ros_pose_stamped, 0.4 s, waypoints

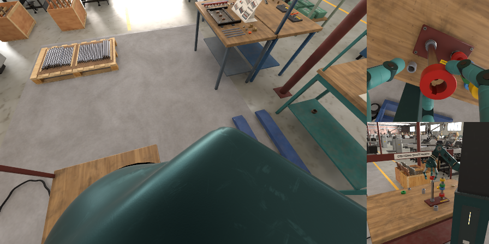R 29 372 260, 1 1 -100, 74 -68 0, 64, tips 0 -46 153, 33 19 153, -32 19 153. Base. Camera 71 -50 919, 31 -38 -87, -78 -63 0
pose: {position: {x: 0.0293, y: 0.3718, z: 0.2603}, orientation: {x: -0.915, y: -0.402, z: -0.006, w: 0.001}}
gripper: {position: 0.0637}
thumb: {thumb_x: 0.0000, thumb_y: -0.0457, thumb_z: 0.1529}
index: {index_x: 0.0326, index_y: 0.0188, index_z: 0.1534}
middle: {middle_x: -0.0321, middle_y: 0.0185, middle_z: 0.1533}
base: {forward: 0.0000, left: 0.0000, turn_left: 0.000}

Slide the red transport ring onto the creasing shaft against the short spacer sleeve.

pose: {position: {x: 0.0280, y: 0.3731, z: 0.2353}, orientation: {x: -0.915, y: -0.403, z: -0.006, w: 0.002}}
gripper: {position: 0.0492}
thumb: {thumb_x: 0.0000, thumb_y: -0.0459, thumb_z: 0.1529}
index: {index_x: 0.0201, index_y: 0.0121, index_z: 0.1497}
middle: {middle_x: -0.0202, middle_y: 0.0119, middle_z: 0.1499}
base: {forward: -0.0003, left: 0.0000, turn_left: 0.000}
